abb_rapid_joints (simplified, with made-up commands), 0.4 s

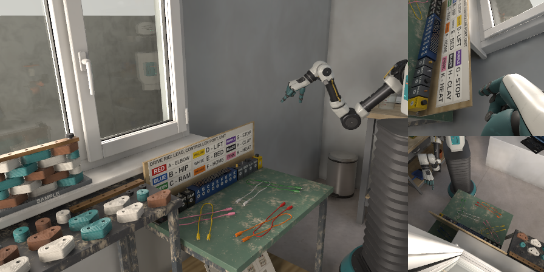R joints 37 12 120 13 -105 -25, 535 -292 397, 28 -31 -91, 90 42 13, 72, tips 15 -12 123, 15 106 124, 6 44 75, -10 40 67, -21 39 60. Torso joints 358. Base. Camera 842 1522 783, 9 -95 -30, -100 -8 -4
MoveAbsJ [37.3,12.4,119.8,13.0,-104.8,-25.2], v10, fine, tool0;
g_MoveTo 71.9;
Set_thumb [15.1,-12.3,123.0];
Set_index [15.4,105.5,123.8];
Set_middle [5.9,43.8,74.6];
Set_ring [-10.1,40.2,66.5];
Set_little [-21.1,39.4,59.6];
Set_torso [357.6];
Set_base [0.0,0.0,0.0];

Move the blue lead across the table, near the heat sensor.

MoveAbsJ [37.0,13.3,119.8,13.9,-104.4,-24.7], v30, fine, tool0;
g_MoveTo 71.5;
Set_thumb [14.9,-12.0,123.1];
Set_index [15.7,105.6,124.2];
Set_middle [5.8,43.1,75.2];
Set_ring [-10.2,40.3,66.7];
Set_little [-20.8,39.3,59.6];
Set_base [-0.9,-21.4,1.7];
